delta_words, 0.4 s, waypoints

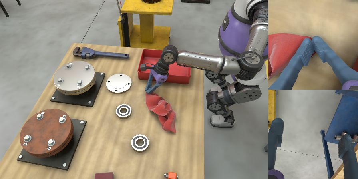R 261 608 1239, 0 100 0, -20 0 -98, 100. L 23 792 652, -44 88 -20, -35 4 94, 0. Camera 809, -5 77 64, 100 6 0

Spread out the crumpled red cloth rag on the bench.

R left 1 near 1 tipaway 0 L left 32 up 16 away 29 tipaway 2 tipleft 1 open 11
